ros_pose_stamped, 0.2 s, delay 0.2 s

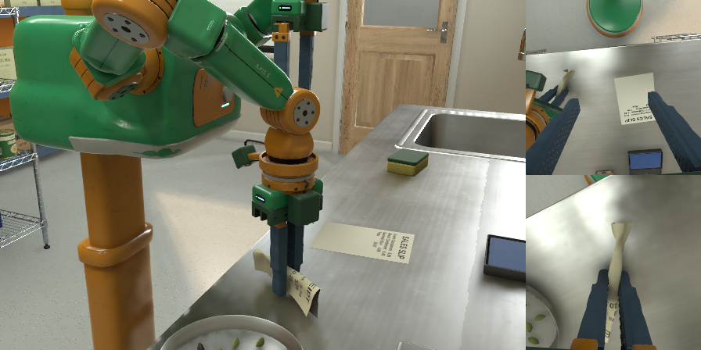R 327 -179 18, 0 2 -100, 50 87 1, 10. L 277 -37 225, 0 0 -100, 0 100 0, 80. Camera 542 -748 374, -38 87 -33, 91 40 1
right_pose: {position: {x: 0.3269, y: -0.1791, z: 0.0183}, orientation: {x: -0.256, y: -0.967, z: -0.009, w: 0.003}}
right_gripper: {position: 0.0104}
left_pose: {position: {x: 0.2769, y: -0.0366, z: 0.2249}, orientation: {x: 0.001, y: -1.000, z: -0.001, w: 0.001}}
left_gripper: {position: 0.0800}

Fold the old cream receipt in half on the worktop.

right_pose: {position: {x: 0.3274, y: -0.1781, z: 0.0195}, orientation: {x: -0.251, y: -0.968, z: -0.020, w: 0.000}}
right_gripper: {position: 0.0042}
left_pose: {position: {x: 0.2770, y: -0.0368, z: 0.2248}, orientation: {x: 0.001, y: -1.000, z: -0.001, w: 0.001}}
